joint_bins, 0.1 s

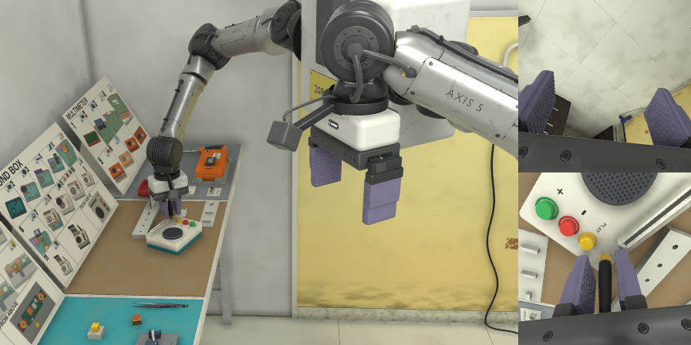R joints 30 76 -78 106 59 -51 -50, 308 -455 64, 0 0 -100, 100 0 0, 24. L joints 75 81 -48 119 102 -115 39, 367 441 531, 0 0 -100, 0 -100 0, 94. Torso joints 502. Base. Camera 737 947 847, -40 -81 -42, -89 46 -2

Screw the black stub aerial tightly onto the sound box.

130 128 125 128 128 129 90 64 128 128 128 128 128 128 128 255 128 128 128 128
